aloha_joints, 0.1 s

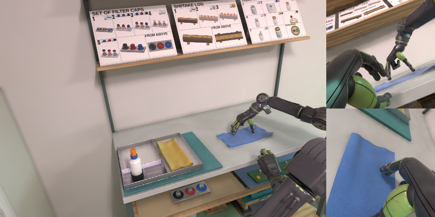R joints 65 1 -38 40 64 -73 -52, 631 -8 25, 0 1 -100, 32 95 1, 96, tips 15 -12 123, 24 105 125, 7 106 126, -10 40 66, -22 39 59. L joints 3 45 -67 127 -85 -54 114, 367 72 39, 80 -38 -46, -50 0 -87, 31, tips 15 -24 124, 24 -70 125, 6 -70 125, -10 -40 66, -21 -39 59. Torso joints 409. Base. Camera -248 731 699, 88 -26 -41, -32 -94 -9
[0.058, 0.794, -1.163, 2.208, -1.483, -0.950, 1.987, 0.32, 0.015, -0.024, 0.124, 0.024, -0.070, 0.125, 0.006, -0.070, 0.125, -0.010, -0.040, 0.066, -0.021, -0.039, 0.059, 1.137, 0.024, -0.657, 0.693, 1.112, -1.278, -0.902, 1.00, 0.015, -0.012, 0.123, 0.024, 0.105, 0.125, 0.007, 0.106, 0.126, -0.010, 0.040, 0.066, -0.022, 0.039, 0.059, 0.409, 0.000, 0.000, 0.000]

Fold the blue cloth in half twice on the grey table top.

[0.058, 0.794, -1.163, 2.208, -1.483, -0.950, 1.987, 0.33, 0.015, -0.023, 0.124, 0.023, -0.070, 0.125, 0.006, -0.070, 0.125, -0.010, -0.041, 0.065, -0.021, -0.039, 0.059, 1.137, 0.021, -0.657, 0.686, 1.112, -1.275, -0.905, 1.00, 0.015, -0.012, 0.123, 0.024, 0.105, 0.125, 0.007, 0.106, 0.126, -0.010, 0.040, 0.066, -0.021, 0.039, 0.059, 0.409, 0.000, 0.000, 0.000]
